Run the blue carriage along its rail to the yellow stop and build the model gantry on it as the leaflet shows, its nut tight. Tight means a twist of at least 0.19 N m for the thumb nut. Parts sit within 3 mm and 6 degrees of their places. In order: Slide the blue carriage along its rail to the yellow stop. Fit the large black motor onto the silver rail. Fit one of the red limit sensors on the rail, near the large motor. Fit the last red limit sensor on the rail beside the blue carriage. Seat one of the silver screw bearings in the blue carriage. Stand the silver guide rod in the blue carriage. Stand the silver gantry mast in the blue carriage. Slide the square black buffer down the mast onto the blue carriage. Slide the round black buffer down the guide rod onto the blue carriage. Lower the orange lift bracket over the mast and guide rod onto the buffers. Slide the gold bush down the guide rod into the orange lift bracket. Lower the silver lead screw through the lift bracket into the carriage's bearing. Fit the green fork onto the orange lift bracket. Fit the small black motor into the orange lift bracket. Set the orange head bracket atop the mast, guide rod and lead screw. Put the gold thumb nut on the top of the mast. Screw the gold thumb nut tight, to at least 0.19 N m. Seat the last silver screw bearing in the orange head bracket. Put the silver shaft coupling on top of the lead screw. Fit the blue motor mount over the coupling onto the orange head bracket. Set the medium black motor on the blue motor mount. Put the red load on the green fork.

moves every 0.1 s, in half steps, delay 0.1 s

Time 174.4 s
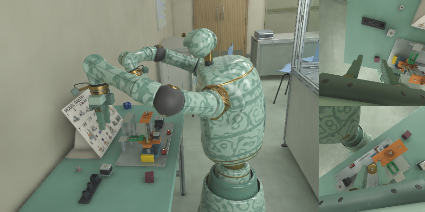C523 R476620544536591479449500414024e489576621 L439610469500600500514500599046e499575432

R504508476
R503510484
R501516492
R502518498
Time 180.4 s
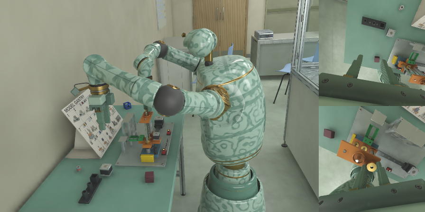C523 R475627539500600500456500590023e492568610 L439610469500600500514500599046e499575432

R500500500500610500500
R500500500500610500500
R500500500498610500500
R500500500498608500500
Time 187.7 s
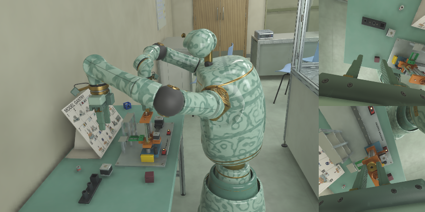C523 R475628539500600500592500461024e490571610 L439610469500600500514500599046e499575432

hold
hold
R502498500500492500500
R502498500500452500500
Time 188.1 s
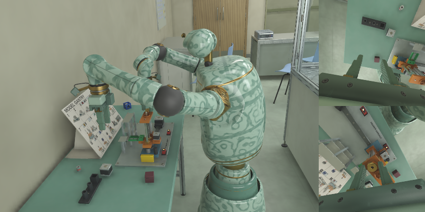C523 R475628539500600500586500449031e490571611 L439610469500600500514500599046e499575432

R502498500500410500500
R502500500500394500500
R502500500500390502500
R500498500500390502500
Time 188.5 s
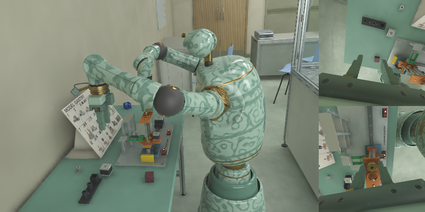C523 R475628539500600500599500514031e490571611 L439610469500600500514500599046e499575432

R500498500500392502500
R502498500500390500500
R502498500502390500500
R500500500500390502500
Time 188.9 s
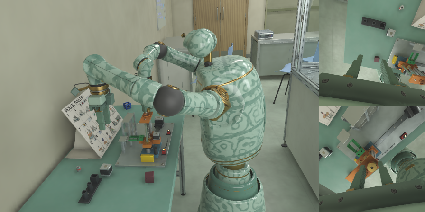C523 R475627539500600500556500583031e491569611 L439610469500600500514500599046e499575432

R502500500500390502500
R502498502500390502500
R500498500500392502500
R500500500500392500500
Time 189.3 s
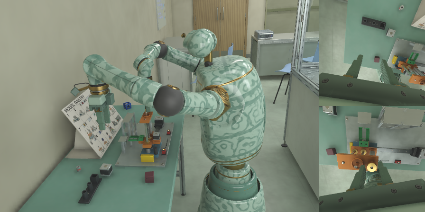C523 R475628539500600500474500597031e491568610 L439610469500600500514500599046e499575432

R502500500502392500500
R502498500500390502500
R502498500500390502500
R502498502500392502500
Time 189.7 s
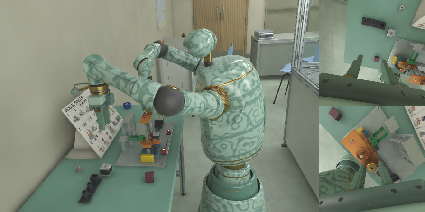C523 R475628539500600500411500546031e492568610 L439610469500600500514500599046e499575432

R500498500500390500500
R500500500502390500500
R502500500502390502500
R502498500500392500500
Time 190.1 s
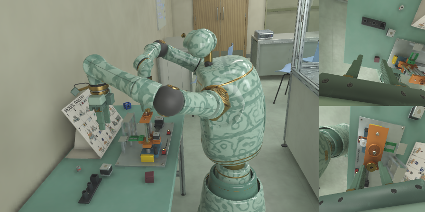C523 R475628539500600500407500464031e492567610 L439611469500600500514500599046e499575432

R502498500500392500500
R500500502500390500500
R500500500500392502500
R502500500500404502500
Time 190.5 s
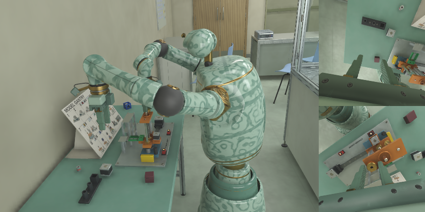C523 R475628539500600500465500406031e492567610 L439610469500600500514500599046e499575432

R502498500502422500481
R500498500502456500500
R500498500500486500500
hold
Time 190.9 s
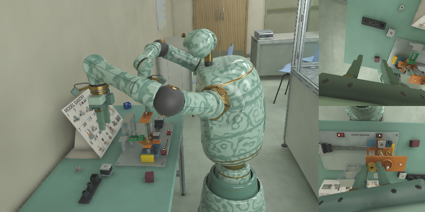C523 R475628539500600500511500401024e492567610 L439610469500600500514500599046e499575432

hold
hold
R500498500500548500500
R500498500500594500500
R500498500500608500500
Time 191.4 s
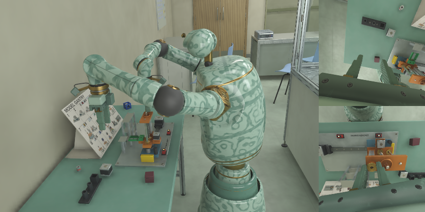C523 R475628539500600500506500400023e492567610 L439610469500600500514500599046e499575432

R500498500500610500500
R500498500498610500500
R500498500498608500500
R500498500500610500500
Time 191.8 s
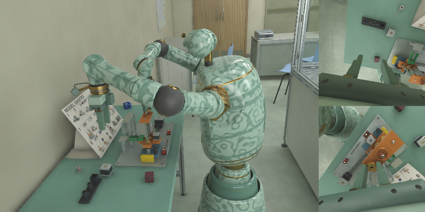C523 R475628539500600500424500435023e492567610 L439610469500600500514500599046e499575432

R500498500500612500500
R500498500498610500500
R500498500498610500500
R500498500498610500500
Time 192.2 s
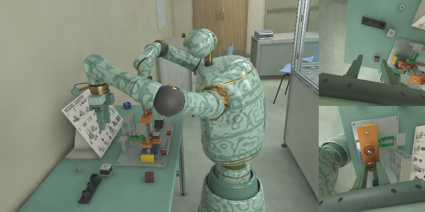C523 R475628539500600500401500515023e492567610 L439610469500600500514500599046e499575432

R500498500500610498500
R500498500500610498500e494512502
R500500500498610500500
R500500500498608500500
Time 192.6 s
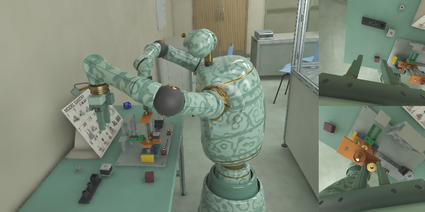C523 R475628539500600501445500584023e492568610 L439610469500600500514500599046e499575432

R500500500498608500500
R500500500498610500500
R500500500498610498500
R500500500498610498500
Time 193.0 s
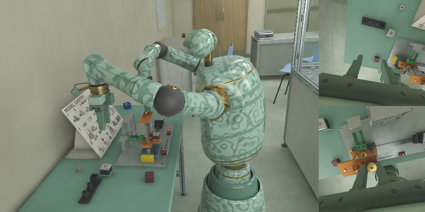C523 R475628539500600501515500599023e491569610 L439610469500600500514500599046e499575432

R500500500498610500500
R500500500498610500500
R500500500498610500500
R500500500500610500500
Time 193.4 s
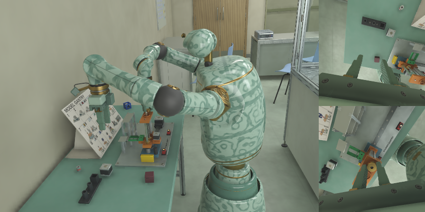C523 R475628539500600500589500545023e490570610 L439610469500600500514500599046e499575432

R500500500500606500500
R500500500500594500500
R500500500500578500510
R500500500500546500508
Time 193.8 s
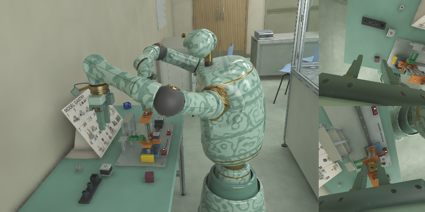C523 R475628539500600500597500476023e490571611 L439610469500600500514500599046e499575432

hold
hold
R502498502500492500500
R502498502500454500500
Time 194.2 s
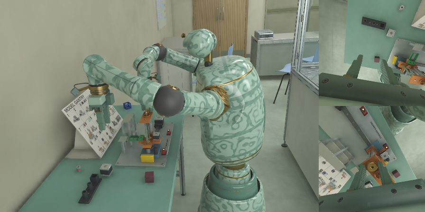C523 R475628539500600500586500449031e490572611 L439610469500600500514500599046e499575432

R502498500500412502500
R502498500500394502500
R502500500500390500500
R502500500500390500500
